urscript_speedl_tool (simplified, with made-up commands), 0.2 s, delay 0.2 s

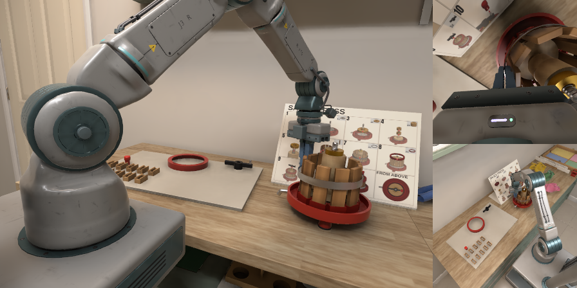R 267 227 708, 3 100 -5, 52 -6 -85, 3. Base. Camera 344, 1 24 97, 100 -4 0

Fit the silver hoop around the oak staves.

speedl(in_tool([0.002, -0.001, 0.025, 0.06, -0.01, -0.01]), a=5)
rq_move(255)
set_base([0.000, 0.000, 0.00])
